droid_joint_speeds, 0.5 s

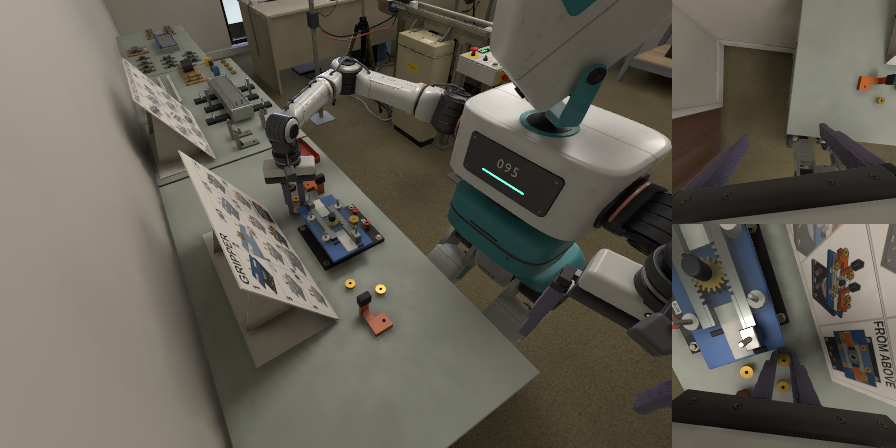R joints 108 63 -106 97 98 -89 -30, 465 -367 17, 0 0 -100, 88 -47 0, 22. L joints 136 62 -100 112 -58 110 -113, 346 293 207, 0 0 -100, 23 -97 0, 128. Torso joints 264. Base. Camera 684 266 651, -32 -60 -73, -85 52 -5

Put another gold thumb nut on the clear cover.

[0.19, -0.04, 0.07, -0.07, 0.12, -0.23, -0.85, 1.00, 0.00, 0.00, 0.00, 0.00, 0.00, 0.00, 0.00, 0.00, 0.000, 0.000, 0.000, 0.000]
